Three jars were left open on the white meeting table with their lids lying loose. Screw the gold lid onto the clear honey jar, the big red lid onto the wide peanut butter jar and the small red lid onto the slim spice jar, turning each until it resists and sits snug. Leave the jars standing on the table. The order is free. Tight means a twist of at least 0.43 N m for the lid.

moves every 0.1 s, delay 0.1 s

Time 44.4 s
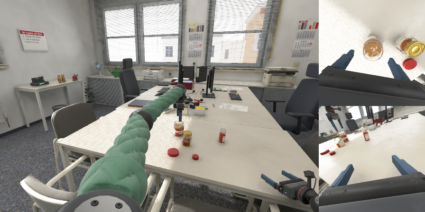C519 R640644408481518597598500519110e621641233 L537618527502600498505498400096e478573415

hold
hold
hold
L498498497
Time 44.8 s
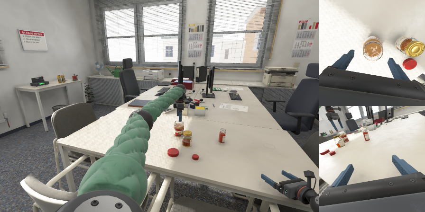C519 R640644408481518597598500519110e621641233 L537618527502600498505498400096e478573415

hold
hold
hold
L500503497501500500496
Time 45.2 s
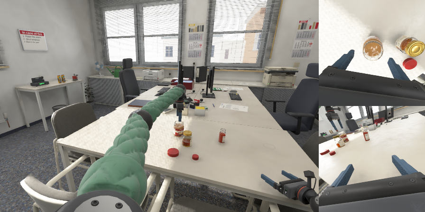C519 R640644408481518597598500519110e621641233 L537618527502600498505498400096e477573415

L501509496501500500494
L501516496
L501518496
L501518497
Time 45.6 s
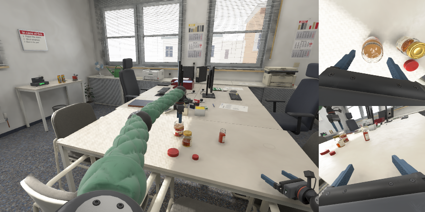C519 R640644408481518597598500519110e621641233 L537622527502600499505499400090e476575415

L501514498
L500507498
hold
hold
